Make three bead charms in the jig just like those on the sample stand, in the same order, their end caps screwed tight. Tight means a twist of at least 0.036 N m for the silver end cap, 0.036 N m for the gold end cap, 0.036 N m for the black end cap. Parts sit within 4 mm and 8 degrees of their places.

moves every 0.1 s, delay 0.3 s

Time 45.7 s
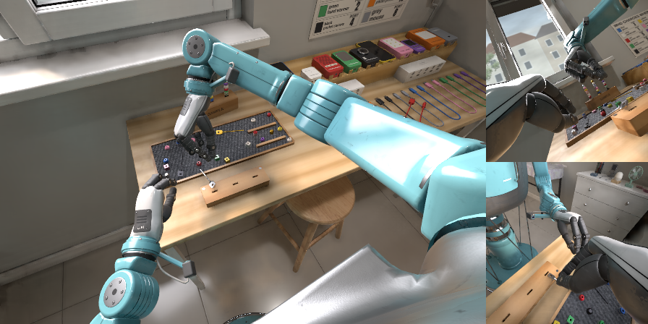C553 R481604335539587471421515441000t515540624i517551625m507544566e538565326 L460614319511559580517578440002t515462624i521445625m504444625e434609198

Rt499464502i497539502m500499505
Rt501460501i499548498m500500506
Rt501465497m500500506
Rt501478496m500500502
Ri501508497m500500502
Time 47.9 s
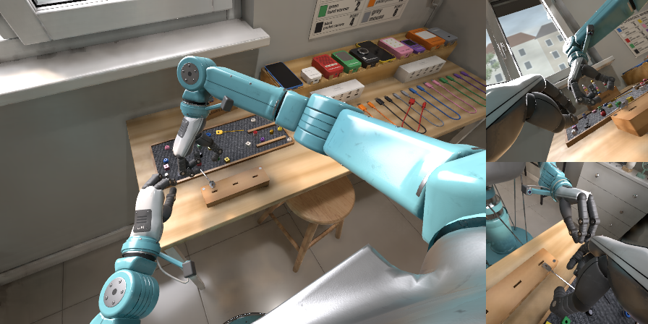C553 R478618334538591484423522440022t516517608i518564608m507544575e538571324 L460614319511559580517578440002t515462624i521445625m504444625e434609197

R499504500t500499500i501498499m500500499
Rt500498499i501497498m500500497
R500500500t500502500i500499500m499500500
Ri499501501m500500501
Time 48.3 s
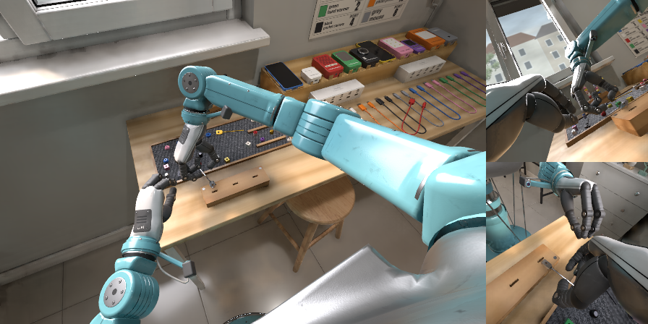C553 R477622334537591484423522440009t517529606i518562608m507544575e537572323 L460614319511559580517578440002t515462624i521445625m504444625e434609197

Rt500504500
R500501500t500500499i500499500
R500503500t500501499i500497499m500500498
R500506500i500500499m499500500
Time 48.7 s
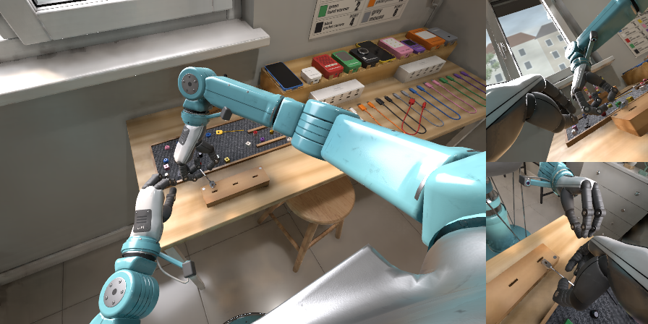C553 R477623334537591485423522440007t517530607i518560608m506543574e537572323 L460614319511559580517578440002t515462624i521445625m504444625e434609197

R501507500501500500500t500502500i500501500m500500501
R501507500
R501506500t500501501
R500504500
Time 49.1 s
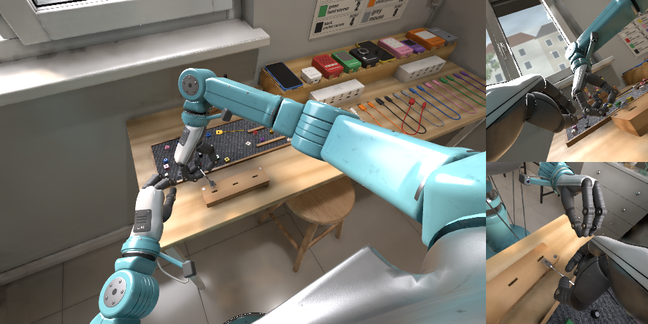C553 R477624334537591485423522440005t517532606i518559607m506543573e536572322 L460614319511559580517578440002t515462624i521445625m504444625e434609198

hold
hold
hold
Rt500505500i500495500
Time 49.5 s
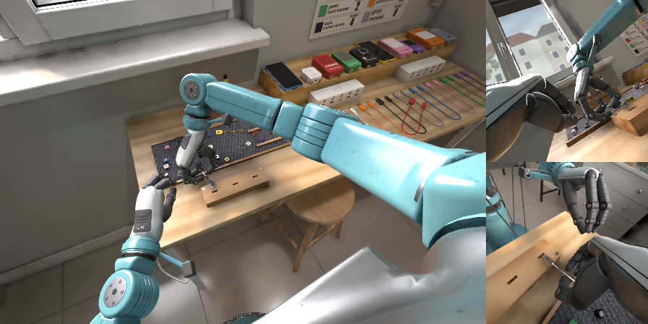C553 R478626334537592485423522441004t517533606i518561608m507543574e537573322 L460614319511559580517578440002t515462624i521445625m504444625e434609198

hold
Ri500495500
Ri500495500
Rt500501500i500495500
Rt500501500
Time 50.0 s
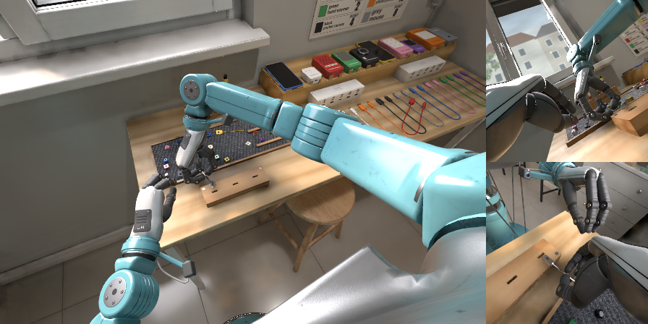C553 R478627334537592485423522441000t517537607i518557608m507543575e537573322 L460614319511559580517578440002t515462624i521445625m504444625e434609198

Rt500504500i500498500
Rt500504500
Rt500500499i500498499
Rt501502498i501496497m500500498
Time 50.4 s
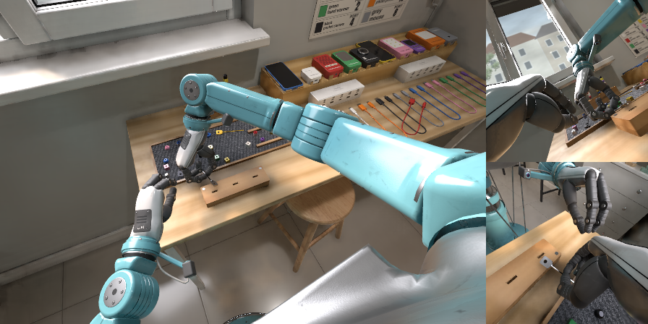C553 R478627334537592485423522441000t517538607i519552608m507543575e537573322 L460614319511559580517578440002t515462624i521445625m504444625e434609198

Ri501495497m500500497
Rt501504498m500500497
Rm500500497
Rm500500497
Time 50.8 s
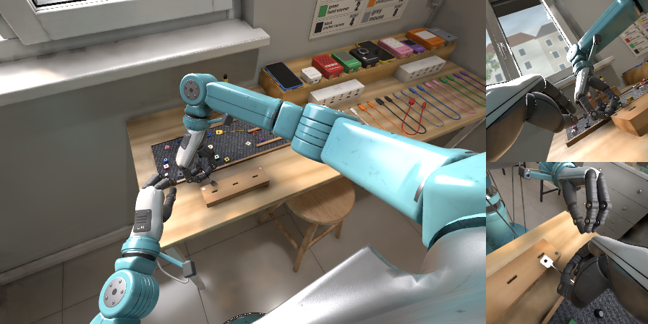C553 R478627334537592485423522441000t517539607i519552608m507543574e537573322 L460614319511559580517578440002t515462624i521445625m504444625e434609197

Rm500500497
hold
R500496500m500500497
R500493500
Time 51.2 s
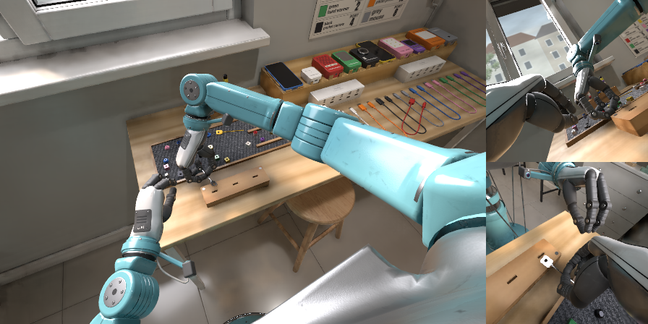C553 R478627334537592485423522441000t518539607i519552608m507544570e537573322 L460614319511559580517578440002t515462624i521445625m504444625e434609198

R500491500
R500491500m500501498
R500490501
R500490501
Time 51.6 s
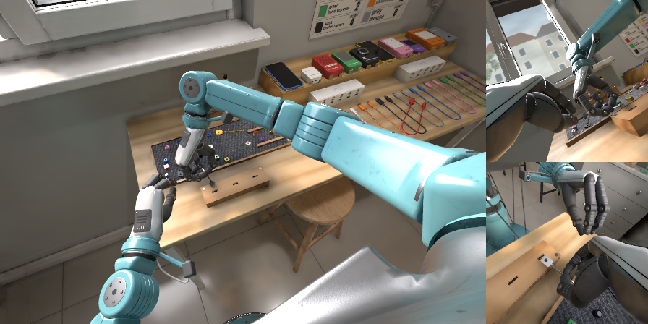C553 R478625334537592485423522441000t518539607i519552608m507544566e537573322 L460614319511559580517578440002t515462624i521445625m504444625e434609197

R500490500
R500490499e502495504
R500490499
R500491500
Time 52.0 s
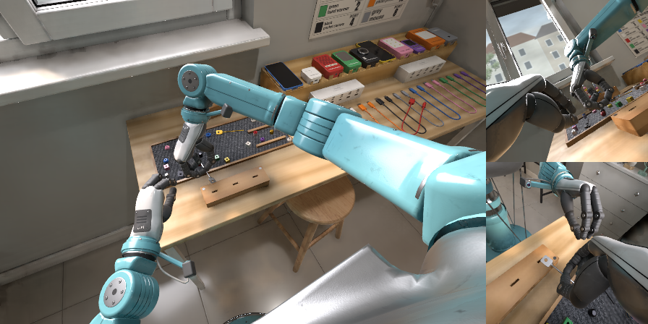C553 R478621334537592485423522441000t518539607i519552608m507545565e537572323 L460614319511559580517578440002t515462624i521445625m504444625e434609197

hold
R500498500
hold
hold
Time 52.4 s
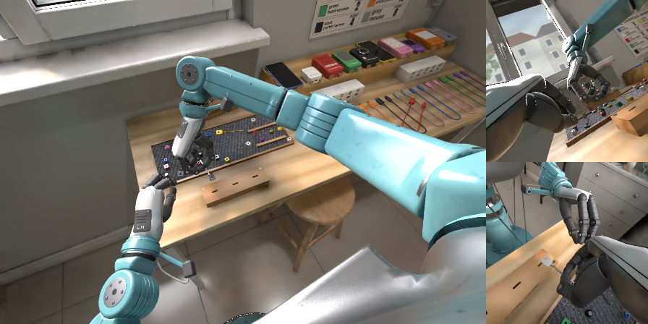C553 R478617334537592486423522441000t518539607i519552608m507545565e538570324 L460614319511559580517578440002t515462624i521445625m504444625e434609197

R500498500502500501500
R501494499505500502500
R502491496508501503500
R503490494510502504500
R504488493512502505500
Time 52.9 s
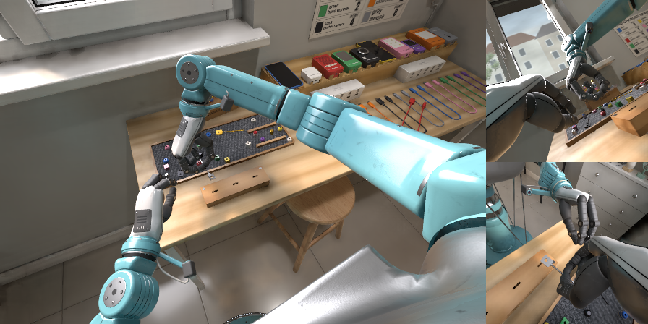C553 R478616334537592486423522441000t518539607i519552608m507545565e539570325 L460614319511559580517578440002t515462624i521445625m504444625e434609197

R504487493513502505500
R504488493514502506500
R504490493514502506500
R503492493514501506500
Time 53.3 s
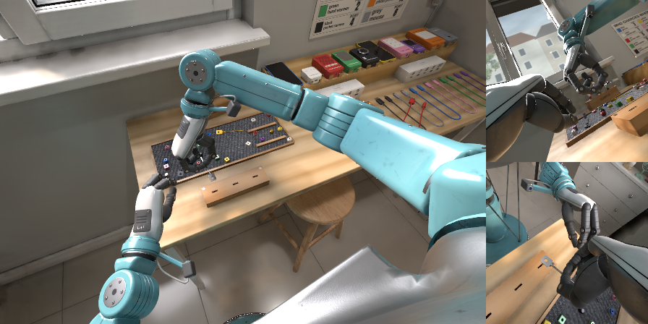C553 R479611332531595501420527447000t518539607i519552608m507545565e547571325 L460614319511559580517578440002t515462624i521445625m504444625e434609197

R503494493514501505500
R503495493514502505500
R503495492514502506500
R504496492514502506500
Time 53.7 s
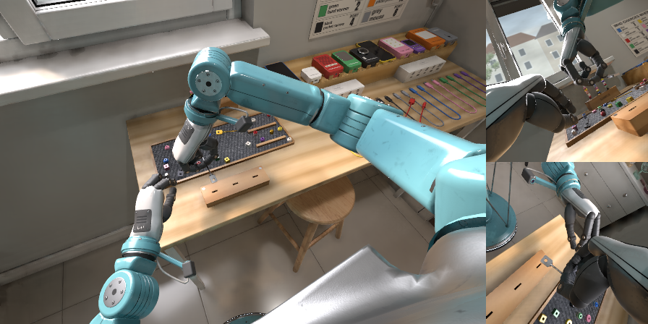C553 R480608330524595518416529454000t518539607i519552608m507545565e555571326 L460614319511559580517578440002t515462624i521445625m504444625e434609197

R504497493514502505500
R504498494514502505500
R503498494514502506500
R503498495514502506500
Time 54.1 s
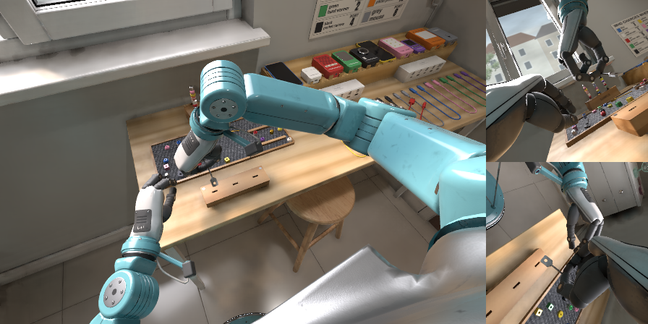C553 R481605328516591539412531464000t518539607i519552608m507545565e561572325 L460614319511559580517578440002t515462624i521445625m504444625e434609197

R502498496514501506500
R502500496514501505500
R502500496515502505500
R501501496515502506500
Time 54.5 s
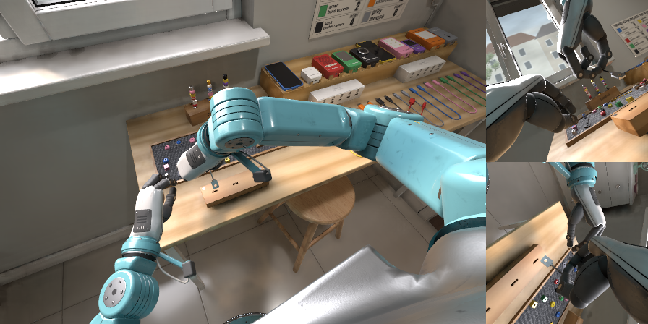C553 R482604326511583554409530472000t518539607i519552608m507545565e565574323 L460614319511559580517578440002t515462624i521445625m504444625e434609198

R500501497514502506500
R501502498514502506500
R501502498515502505500e503508494
R501504498515502505500
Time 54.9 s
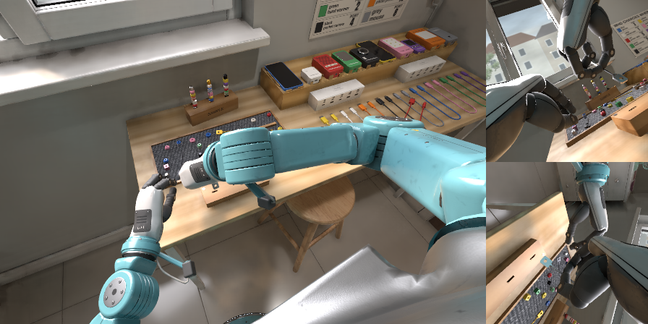C553 R482604325505569572406527481000t518539607i519551608m507545565e567578321 L460614319511559580517578440002t515462624i521445625m504444625e434609198

R500504498514502506500t499503498i501496497
R501505498514502506500
R501505498515502506500
R501507498515502505500
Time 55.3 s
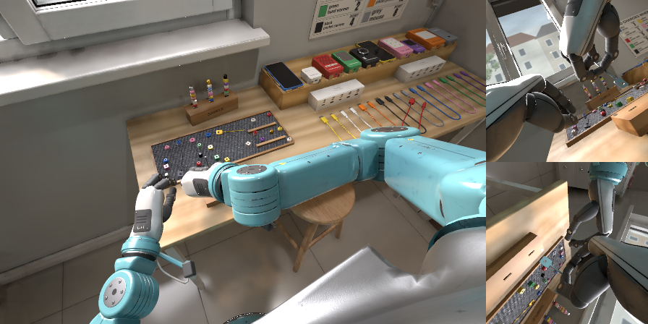C553 R483604325503553585403523489000t518539607i519551608m507545565e568581318 L460614319511559580517578440002t515462624i521445625m504444625e434609198

R501507499514501505500
R500507499513501505500
R499506500512501505500
R499505499509501504500
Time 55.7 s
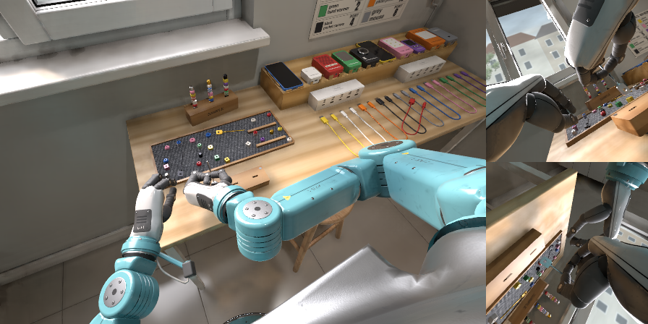C553 R483606324502537593402517495000t518539606i519551608m507545565e569587313 L460614319511559580517578440002t515462624i521445625m504444625e434609198

R500503499506501502500
hold
R500501500
hold
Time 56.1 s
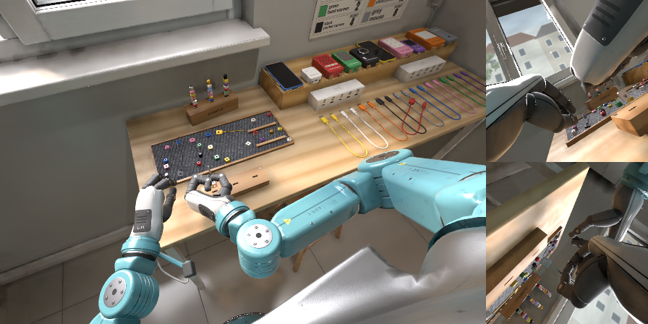C553 R483608324502521598401510500000t518539606i519551608m507545565e570590310 L460614319511559580517578440002t515462624i521445625m504444625e434609197

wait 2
R501501500500500501500
R501502500500500503500
R502503499500500504500
R502504499500500504500e502500500
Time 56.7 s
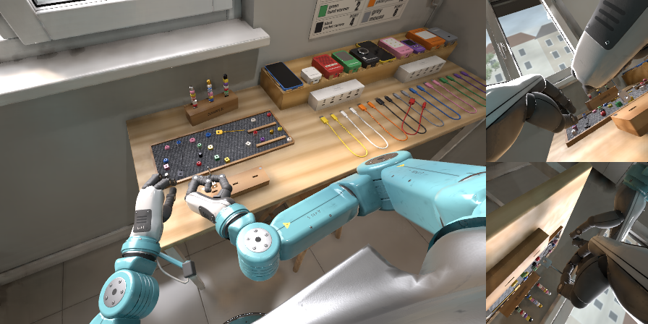C553 R483608324502519598401510500000t518539606i519551608m507545565e570591309 L460614319511559580517578440002t515462624i521445625m504444625e434609198

R501504499500500504500
R500503500500501503500
hold
R500501499500500501500
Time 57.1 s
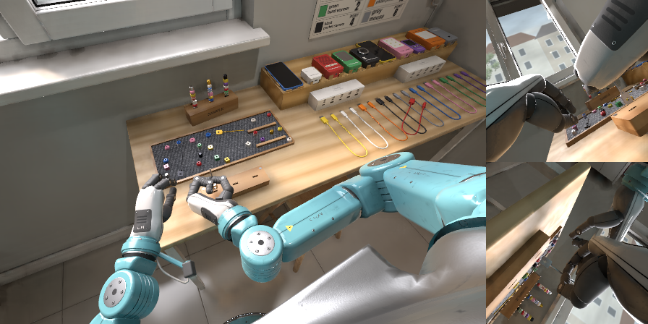C553 R484609324501519598400506500000t518539606i519551608m507545565e571591308 L460614319511559580517578440002t515462624i521445625m504444625e434609198

hold
R501500500
hold
R500500500
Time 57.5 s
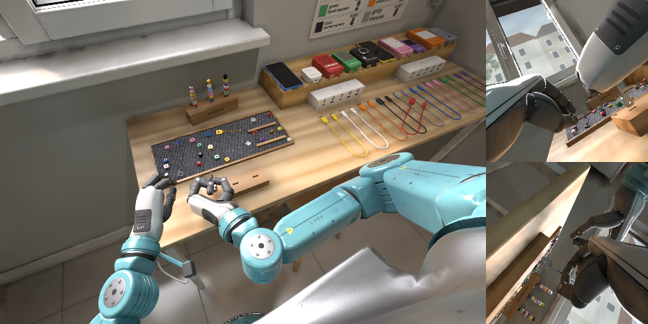C553 R484610324501519598400503501000t518539606i519551608m507545565e571591308 L460614319511559580517578440002t515462624i521445625m504444625e434609197

R500502500
hold
R500501499
hold
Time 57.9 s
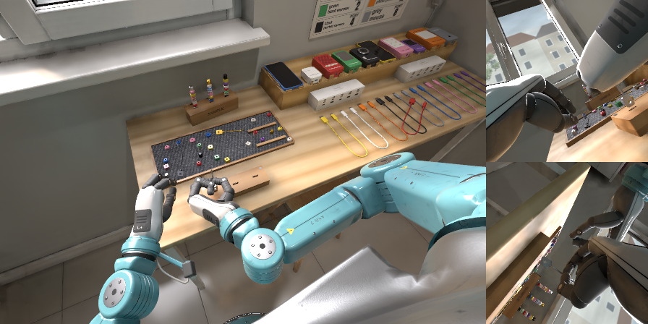C553 R484610324501519598400502501000t518539606i519551608m507545565e572591308 L460614319511559580517578440002t515462624i521445625m504444625e434609197

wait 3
R499501500
R499502500
hold
R500501500
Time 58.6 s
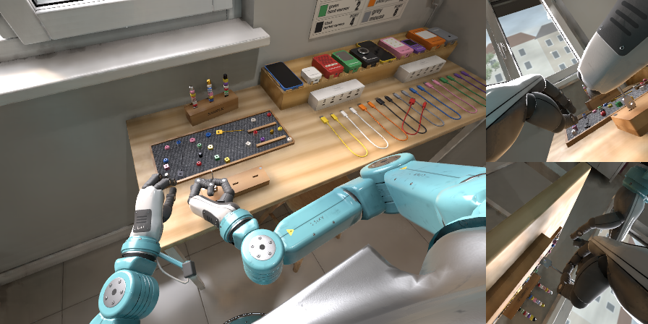C553 R484611323501519598400503501000t518539606i519551608m507545565e572591308 L460614319511559580517578440002t515462624i521445625m504444625e434609197

hold
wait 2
R500502500
R500503500
hold
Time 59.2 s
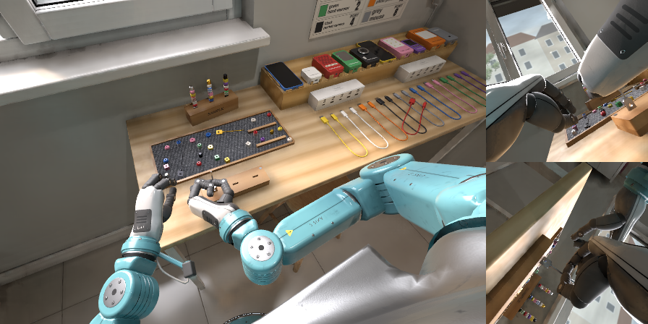C553 R483611323501519598400502501000t518539606i519551608m507545565e571591308 L460614319511559580517578440002t515462624i521445625m504444625e434609197

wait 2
R500500500
R500498500
R501498500
R501498500
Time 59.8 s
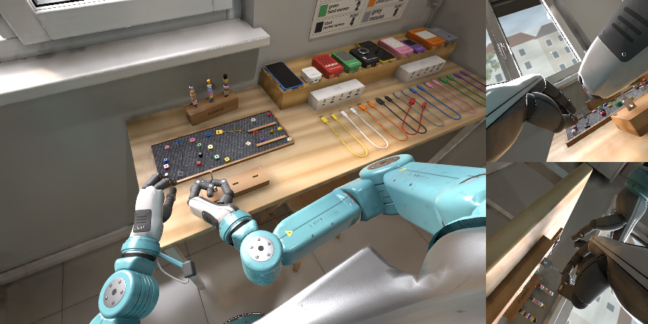C553 R483612323501519598400502500000t516539606i519551608m507545565e571591307 L460614319511559580517578440002t515462624i521445625m504444625e434609198

hold
hold
hold
Rt502503499
R499501499
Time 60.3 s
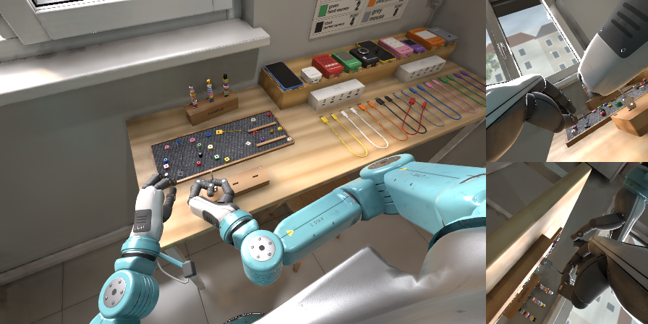C553 R484611323501519598400503501000t516539606i519551608m507545565e571591307 L460614319511559580517578440002t515462624i521445625m504444625e434609197

R499502500
R499503500
hold
hold
hold
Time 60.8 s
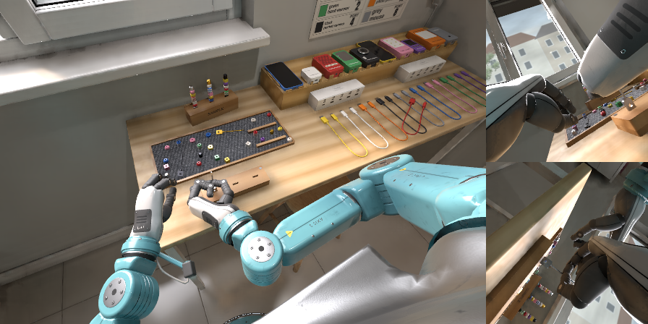C553 R483611323501519598400502501000t517539606i519551608m507545565e571592307 L460614319511559580517578440002t515462624i521445625m504444625e434609197

R500501500
R501503500
R501503500
R501503501
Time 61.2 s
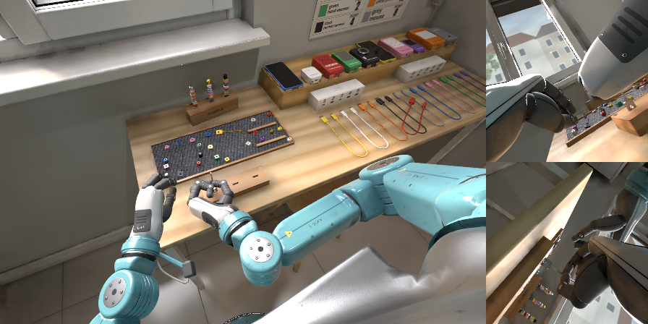C553 R483612323501519598400503501000t517539606i519551608m507545565e571592307 L460614319511559580517578440002t515462624i521445625m504444625e434609197

R501503501
R501504500
R501503500
R501503500
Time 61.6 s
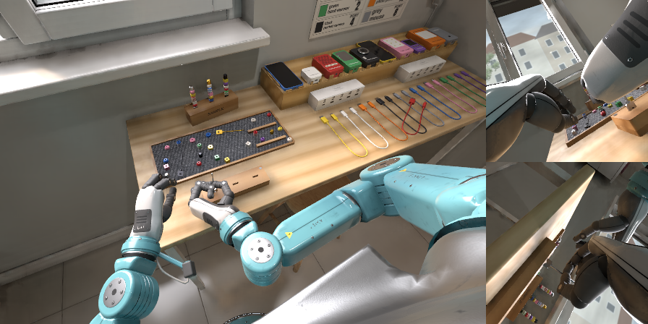C553 R484613323501519598400502501000t518539606i519551608m507545565e571592307 L460614319511559580517578440002t515462624i521445625m504444625e434609197

hold
hold
hold
R499501500
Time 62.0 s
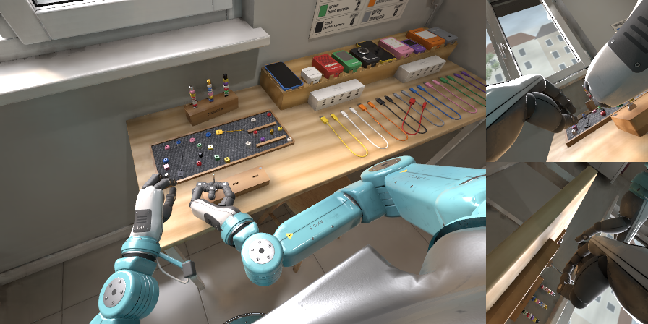C553 R484614323501519598400502501000t518539606i519551608m507545565e572592307 L460614319511559580517578440002t515462624i521445625m504444625e434609197

R498501499
R498502499
R499503500
hold
hold
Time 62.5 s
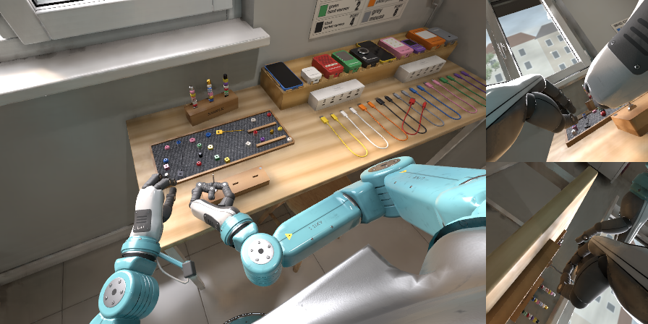C553 R484615323501519598400502501000t518539606i519551608m507545565e572592306 L460614319511559580517578440002t515462624i521445625m504444625e434609198

hold
Rt500502499i500498499
Rt500500499i500500501
Rt500499500i500501500
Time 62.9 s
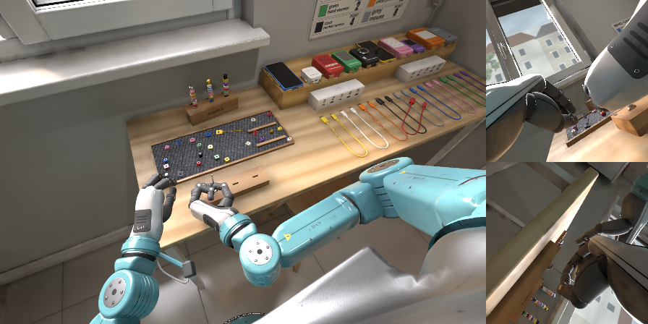C553 R483615323501519598400502501000t517539607i519551608m507545565e571592306 L460614319511559580517578440002t515462624i521445625m504444625e434609198

Rt500498500i500502500
Rt500497500i500503500
Rt500492501i499510500m500499504
Rt500492500i498511500m500499507
Rt501496500m499499507
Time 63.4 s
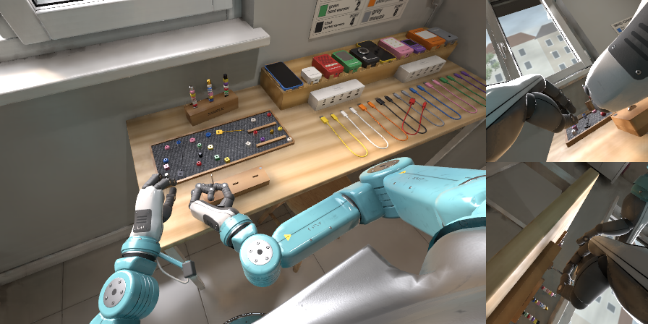C553 R483615323501519598400503501000t517538606i519552608m507545565e571592306 L460614319511559580517578440002t515462624i521445625m504444625e434609197

Rm499500505
hold
Rm500500502
hold
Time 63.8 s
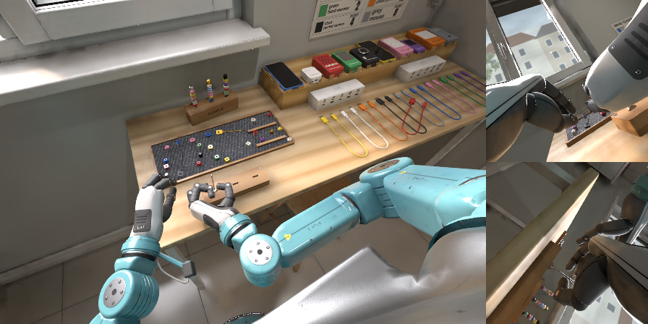C553 R483615323501519598400503501008t517530607i518563608m507543571e571592306 L460614319511559580517578440002t515462624i521445625m504444625e434609197

hold
R500494496
R501486494
R501477494497500500500e497496506
R501472497494500500500
R501472500489501500500t499500500
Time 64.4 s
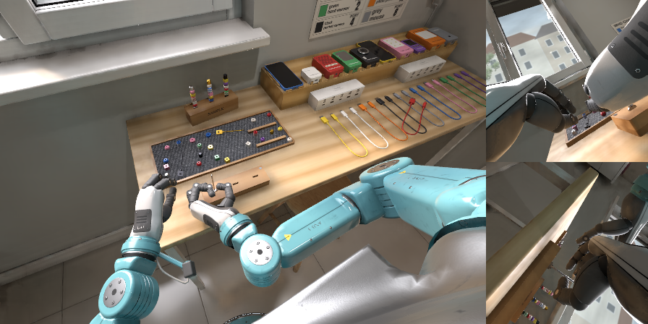C553 R483615323501519598400503501008t518531607i517564608m506543574e571592306 L460614319511559580517578440002t515462624i521445625m504444625e434609197

R501477502484501500500
R500482504482500500500
R499486505482500501500
R499490507482501501500
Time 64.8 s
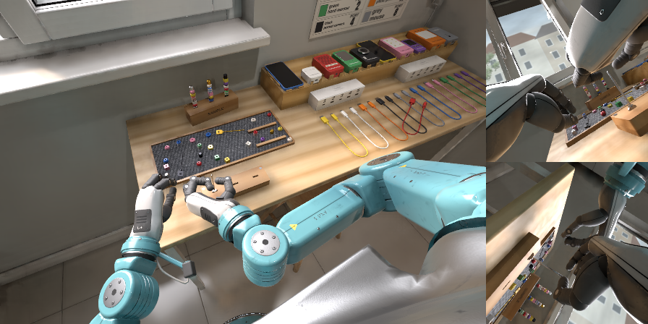C553 R484604321501528596400503501008t518531607i517564608m506543574e571590309 L460614319511559580517578440002t515462624i521445625m504444625e434609197

R498494508482501500500
R497495510482500500500e501485512
R495496512481500501500
R494496514481500501500
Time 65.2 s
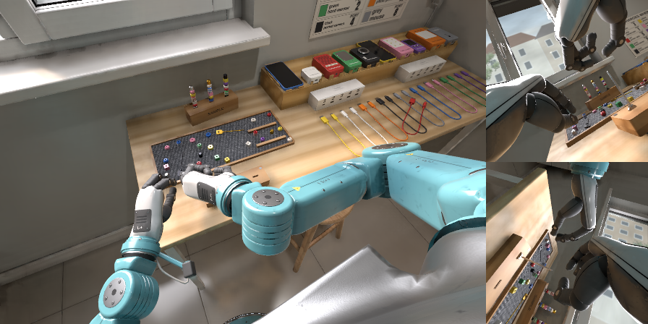C553 R484599323501552586400502500008t517531607i517564608m506543574e570586313 L460614319511559580517578440002t515462624i521445625m504444625e434609197

R493497516482500501500
R493497517482500500500
R493497517481501500500
R493498516481501501500
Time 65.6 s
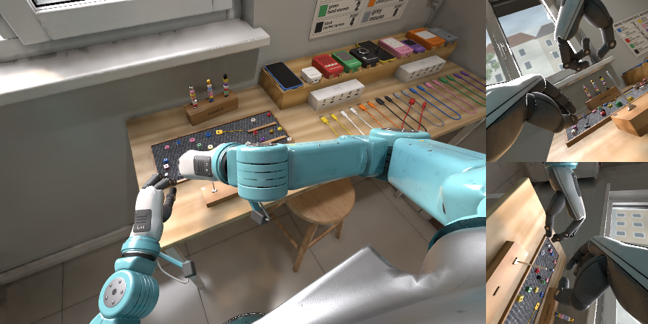C553 R482598327501572569400502500008t517531607i517564608m506543574e570581318 L460614319511559580517578440002t515462624i521445625m504444625e434609197

R493500516482500501500
R492503516482500501500
R491505517482500501500
R491509517482500501500
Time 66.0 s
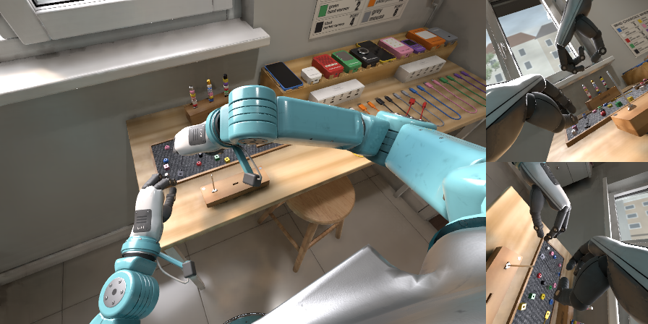C553 R479598333502588548400501501008t517531607i517564608m506543574e570576321 L460614319511559580517578440002t515462624i521445625m504444625e434609197

R491511518482500501500
R491511516483501501500
R491510514486501500500
R493509510490500500500
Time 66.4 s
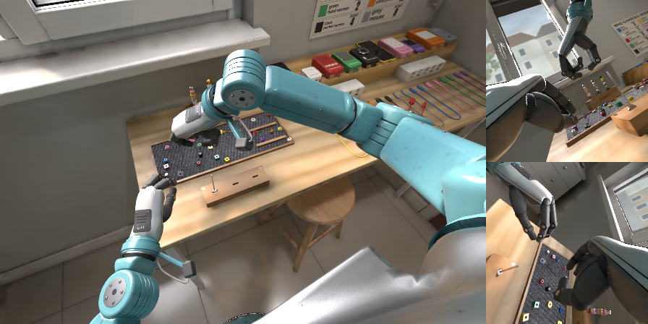C553 R475600339501597523400501500008t517531607i517564608m506543574e567574323 L460614319511559580517578440002t515462624i521445625m504444625e434609198

R496506507494500500500
R498503504497500501500
hold
R500501500500500500500
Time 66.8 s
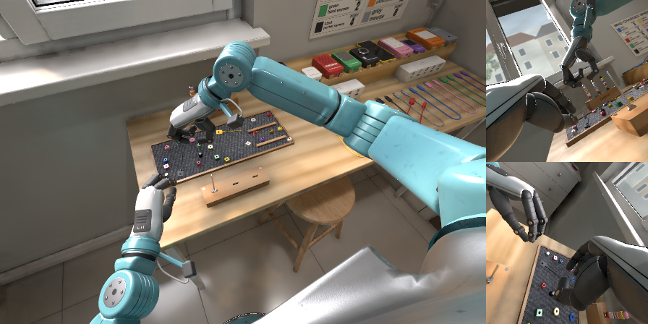C553 R472604344501600504400500501008t517531607i517564608m506543574e561574324 L460614319511559580517578440002t515462624i521445625m504444625e434609197

hold
hold
Rt501499501i500501502
Rt501493509i498509511
Rt501481516i497524516
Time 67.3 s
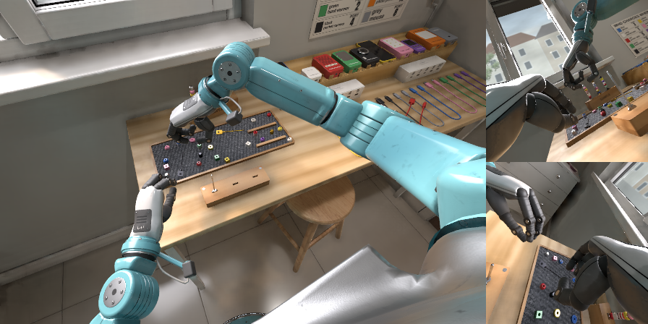C553 R471606345500600500400500501008t517531607i517564608m506543574e561574324 L460614319511559580517578440002t515462624i521445625m504444625e434609197

Rt499468515i498533512
Rt499470508i500526504
Rt499478501i501513500
Rt498489499i501508499
Rt498494498
